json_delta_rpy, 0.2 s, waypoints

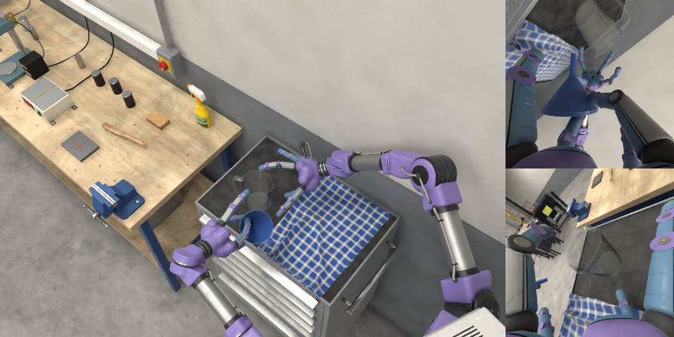R 796 -413 149, 75 50 -44, -37 -24 -90, 180, tips 0 -100 179, 144 0 159, 0 100 179, -146 0 157. L 759 -174 242, -7 -94 -33, 100 -4 -9, 0, tips 0 8 178, 115 0 177, 0 -8 178, -116 0 176. Camera 166 390 1640, 40 -43 -81, -80 -60 -7

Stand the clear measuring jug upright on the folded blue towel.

{"right": {"grip": 0.85, "thumb": {"thumb_x": 0.0, "thumb_y": 6.0, "thumb_z": 0.0}, "index": {"index_x": 1.7, "index_y": 0.0, "index_z": -1.2}, "middle": {"middle_x": 0.0, "middle_y": -11.0, "middle_z": 0.0}, "ring": {"ring_x": 0.1, "ring_y": 0.0, "ring_z": 0.2}}, "left": {"position": {"x": 0.0, "y": 0.1, "z": 0.0}, "thumb": {"thumb_x": 0.0, "thumb_y": -11.7, "thumb_z": -7.3}, "index": {"index_x": -0.2, "index_y": 0.0, "index_z": 0.1}, "middle": {"middle_x": -0.2, "middle_y": 21.3, "middle_z": -14.0}, "ring": {"ring_x": 0.3, "ring_y": 0.0, "ring_z": 0.1}}}
